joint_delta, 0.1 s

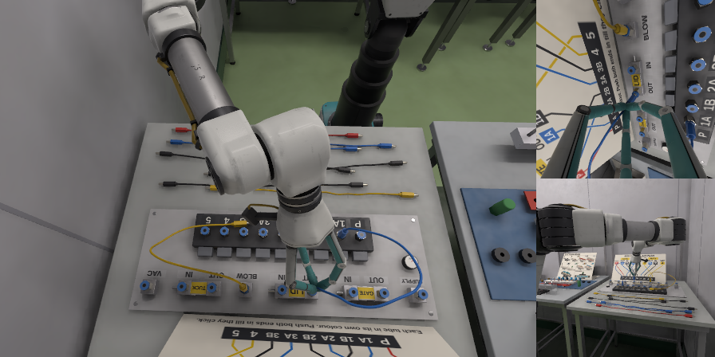R joints 96 60 -95 84 -92 56 67, 715 -304 105, 48 16 -86, -68 69 -25, 0, tips 0 -4 200, 3 3 199, -5 4 200. Torso joints 310. Base. Camera 762 -381 654, -43 0 -90, 3 100 -1

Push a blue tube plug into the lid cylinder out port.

R497500499499499497500529t500520491i478486488m526483486 B500500500
